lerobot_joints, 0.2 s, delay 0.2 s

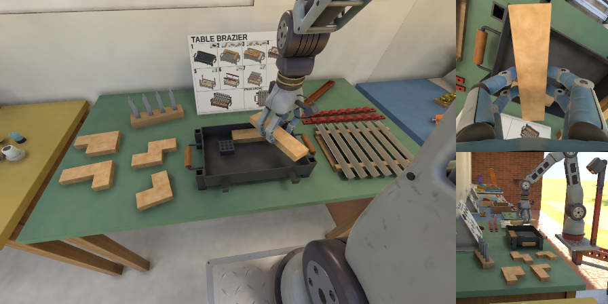R joints 2 7 129 -1 44 -118, 679 -15 135, 0 -1 -100, -44 90 0, 41, tips 18 -28 146, 18 29 146, -18 29 146, -18 -28 146. Torso joints 355. Base. Camera 308 179 503, 65 -9 -76, -14 -99 0
{"j1.pos": 2.0, "j2.pos": 6.9, "j3.pos": 129.5, "j4.pos": -0.6, "j5.pos": 43.8, "j6.pos": -117.5, "grip.pos": 33, "thumb_x.pos": 18.4, "thumb_y.pos": -28.3, "thumb_z.pos": 145.7, "index_x.pos": 18.4, "index_y.pos": 29.1, "index_z.pos": 145.6, "middle_x.pos": -18.4, "middle_y.pos": 29.1, "middle_z.pos": 145.7, "ring_x.pos": -18.4, "ring_y.pos": -28.2, "ring_z.pos": 145.6, "t1.pos": 355.0, "forward.pos": 0.0, "left.pos": 0.0, "turn_left.pos": 0.0}

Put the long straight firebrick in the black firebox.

{"j1.pos": 6.4, "j2.pos": 8.2, "j3.pos": 128.0, "j4.pos": -1.1, "j5.pos": 44.0, "j6.pos": -105.0, "grip.pos": 21, "thumb_x.pos": 18.4, "thumb_y.pos": -1.4, "thumb_z.pos": 135.7, "index_x.pos": 18.4, "index_y.pos": -8.9, "index_z.pos": 128.7, "middle_x.pos": -18.4, "middle_y.pos": -9.7, "middle_z.pos": 128.7, "ring_x.pos": -18.4, "ring_y.pos": 9.8, "ring_z.pos": 128.6, "t1.pos": 355.0, "forward.pos": 0.0, "left.pos": 0.0, "turn_left.pos": 0.0}
